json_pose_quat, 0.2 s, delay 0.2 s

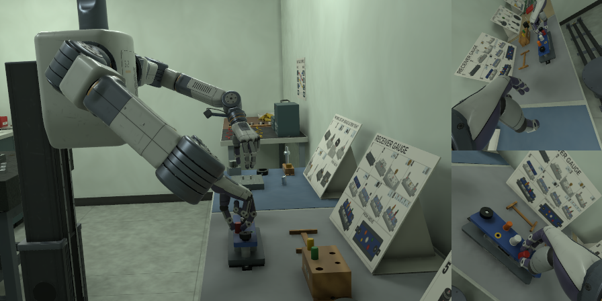R 383 -33 83, 0 -1 -100, 98 18 0, 10, tips 15 34 124, 24 59 126, 6 59 126, -10 43 56, -22 42 51. L 410 387 163, 0 0 -100, -43 90 0, 68, tips 15 -5 124, 23 -88 125, 6 -88 125, -10 -40 65, -22 -39 59. Base. Camera 394 -1227 475, -3 99 -16, 100 2 -5
{"right": {"position": [0.383, -0.033, 0.083], "rotation": [0.003, 0.642, 0.767, -0.001], "gripper": 0.010, "thumb": [0.015, 0.034, 0.124], "index": [0.024, 0.059, 0.126], "middle": [0.006, 0.059, 0.126], "ring": [-0.010, 0.043, 0.056], "little": [-0.022, 0.042, 0.051]}, "left": {"position": [0.410, 0.387, 0.163], "rotation": [0.002, -0.219, 0.976, 0.001], "gripper": 0.068, "thumb": [0.015, -0.005, 0.124], "index": [0.023, -0.088, 0.125], "middle": [0.006, -0.088, 0.125], "ring": [-0.010, -0.040, 0.065], "little": [-0.022, -0.039, 0.059]}, "base": [0.000, 0.000, 0.000]}

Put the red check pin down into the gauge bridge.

{"right": {"position": [0.383, -0.032, 0.083], "rotation": [0.003, 0.661, 0.750, -0.001], "thumb": [0.015, 0.033, 0.124], "index": [0.024, 0.060, 0.126], "middle": [0.006, 0.060, 0.126], "ring": [-0.011, 0.043, 0.055], "little": [-0.021, 0.042, 0.051]}, "left": {"middle": [0.007, -0.089, 0.125], "little": [-0.021, -0.039, 0.059]}}
